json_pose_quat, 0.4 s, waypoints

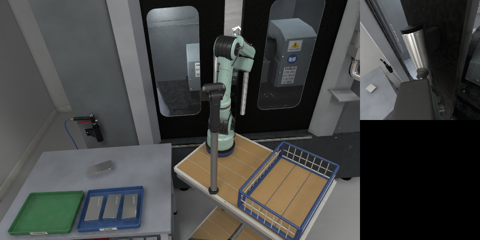R 526 -373 561, 100 8 0, 8 -100 0, 40. Camera -375 842 1208, 58 -55 -60, -72 -69 -7
{"arm": {"position": [0.526, -0.373, 0.561], "rotation": [0.028, -0.707, -0.025, -0.706], "gripper": 0.040}}

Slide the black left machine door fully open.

{"arm": {"position": [0.564, -0.339, 0.561], "rotation": [0.030, -0.706, -0.028, -0.707]}}
